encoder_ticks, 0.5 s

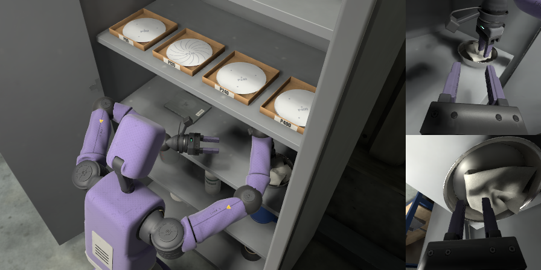R joints 112 32 -79 62 -101 107 -37, 509 -207 60, 5 -15 -99, 90 -42 11, 25. L joints 128 39 -120 125 -28 -32 -50, 443 -45 124, 59 -81 -5, -81 -59 1, 37. Torso joints 130. Camera -225 -531 1110, 51 42 -75, 63 -78 0
3319,2408,1145,2751,900,3263,1630,25,3501,2495,679,3472,1732,1683,1481,37,130

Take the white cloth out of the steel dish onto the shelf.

3284,2426,1147,2789,898,3231,1677,25,3501,2495,679,3472,1732,1683,1481,37,130
